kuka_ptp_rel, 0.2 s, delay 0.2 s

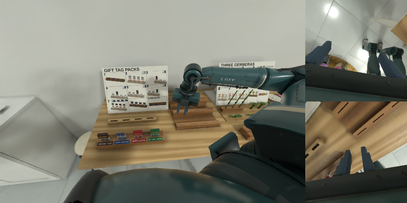R joints 97 81 -101 126 -92 86 94, 343 -335 151, 0 0 -100, -75 -66 0, 24. L joints 85 85 -76 120 94 -98 36, 352 378 213, 0 0 -100, 0 -100 0, 110. Torso joints 382. Base. Head -28 42. Camera 103 -39 537, 65 -35 -67, -47 -88 0

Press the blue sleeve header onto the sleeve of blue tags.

R: PTP_REL {A1 -0.03, A2 0.12, A3 -0.03, A4 -0.06, A5 0.00, A6 -0.08, A7 -0.18}
L: PTP_REL {A1 0.05, A2 -0.10, A3 0.03, A4 0.09, A5 0.00, A6 -0.10, A7 0.19}
SET_base({forward -3.9, left -7.1, turn_left 1.50})
